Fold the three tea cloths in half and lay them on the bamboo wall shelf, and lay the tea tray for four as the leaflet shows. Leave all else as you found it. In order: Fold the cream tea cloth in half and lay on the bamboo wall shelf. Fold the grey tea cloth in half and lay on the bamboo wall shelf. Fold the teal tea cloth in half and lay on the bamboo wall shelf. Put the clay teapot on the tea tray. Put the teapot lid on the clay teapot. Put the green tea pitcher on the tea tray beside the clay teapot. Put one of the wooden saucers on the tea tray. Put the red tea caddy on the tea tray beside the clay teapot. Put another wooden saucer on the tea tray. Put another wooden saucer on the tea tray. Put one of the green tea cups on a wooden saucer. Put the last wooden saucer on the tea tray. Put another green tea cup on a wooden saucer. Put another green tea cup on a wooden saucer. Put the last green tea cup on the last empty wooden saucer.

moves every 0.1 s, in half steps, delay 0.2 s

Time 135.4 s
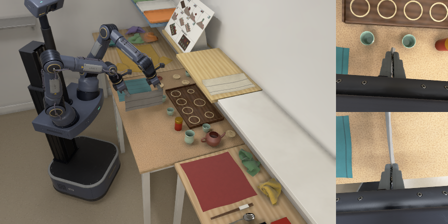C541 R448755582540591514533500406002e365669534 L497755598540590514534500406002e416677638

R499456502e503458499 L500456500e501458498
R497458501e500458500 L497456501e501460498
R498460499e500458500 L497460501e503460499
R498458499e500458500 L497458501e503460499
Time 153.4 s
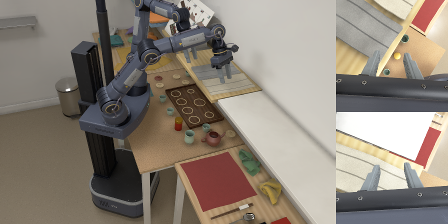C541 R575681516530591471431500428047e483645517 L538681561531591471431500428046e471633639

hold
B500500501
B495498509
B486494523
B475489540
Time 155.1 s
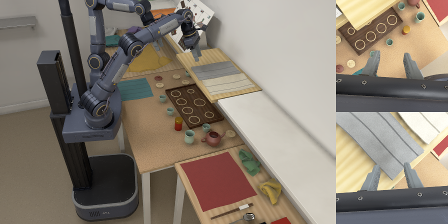C541 R547681567539591486466500406047e462645531 L495681593540591486466500406046e403633638

B488507541
B484508551
B482509560
B480511569
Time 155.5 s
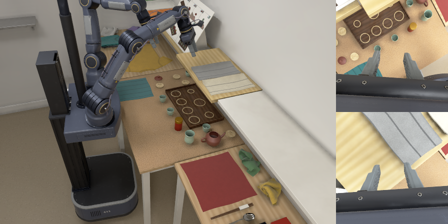C541 R540680587541591490476500403047e459645541 L486681607541591490476500403046e388633640

B478512574
B476512579
B477511579
B477512580
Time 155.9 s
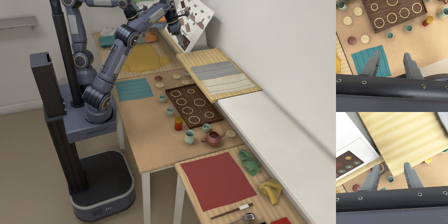C541 R521681620542591499497500400047e452645558 L464681628542591499497500400046e361633640

B478511575
B479511569
B481510563
B484508552
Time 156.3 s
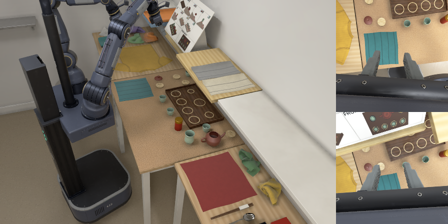C541 R494681650541591508520500402047e440645574 L436681645541591508520500402046e334633633

B488506542
B491505532
B495503518
hold
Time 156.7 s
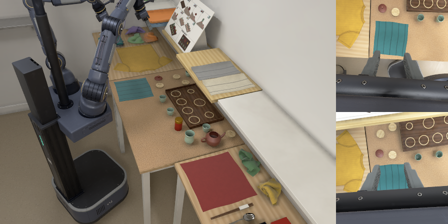C541 R475681664540591514532500405047e432645582 L419681651540591514532500405046e319633627

hold
hold
hold
hold
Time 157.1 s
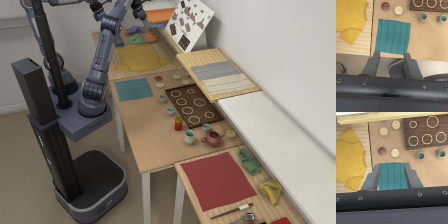C541 R474681665539591514533500406047e431645583 L418681652540591514533500406046e318633626

hold
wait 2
R499502497 L499502497
R499508497e502510501 L499508497e502510501
R499516497e501520503 L499516497e502520501
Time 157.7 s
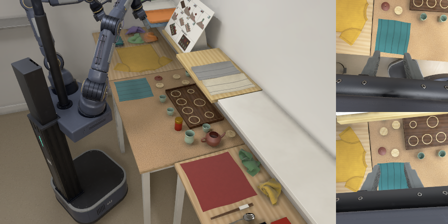C541 R474681665539591514533500406047e431645582 L417681652540591514533500406046e318633626

R499524497e501530503 L499524497e502528501
R499532497e499536502 L498532499e502534501
R498540496e500542500 L499540497e500540500
R498546496e500544500 L499546497e500544500
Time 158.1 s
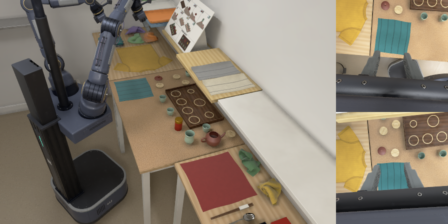C541 R474685665539591514533500406047e431651582 L417685651540591514533500406046e318638627

R499552497e501544498 L499552497e500544500
R499550497e503544499 L499550497e500544500
R499546497e502544501 L499546497e500542500
R499542497e499544502 L498544496e502544501
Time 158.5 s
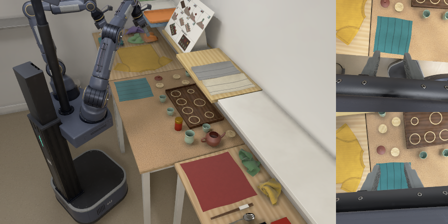C541 R474696665539591514533500406047e432659582 L417696652540591514533500406046e318648626

R499536497e501544503 L499536497e502542501
R499538497e501544503 L498538499e502542501
R499544497e502544501 L499542497e502544501
R499542497e501544503 L499542497e502542501
